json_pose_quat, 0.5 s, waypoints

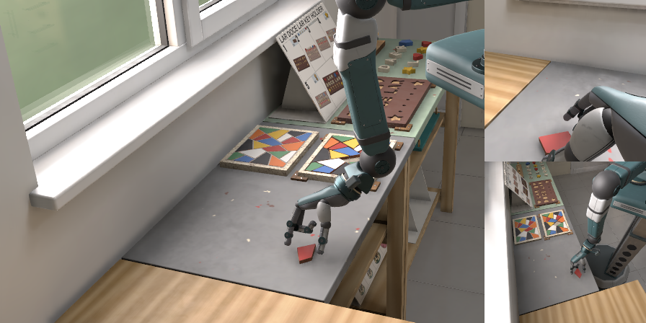R 151 468 30, -36 45 -82, 80 60 -2, 41, tips 15 9 127, 14 87 127, 7 43 75. Base. Camera -1030 974 866, 85 -28 -44, -34 -94 -8
{"arm": {"position": [0.151, 0.468, 0.030], "rotation": [0.273, -0.428, -0.852, -0.128], "gripper": 0.041, "thumb": [0.015, 0.009, 0.127], "index": [0.014, 0.087, 0.127], "middle": [0.007, 0.043, 0.075]}, "base": [0.000, 0.000, 0.000]}

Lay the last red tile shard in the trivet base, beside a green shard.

{"arm": {"gripper": 0.070, "thumb": [0.016, -0.012, 0.123], "index": [0.015, 0.106, 0.123]}}
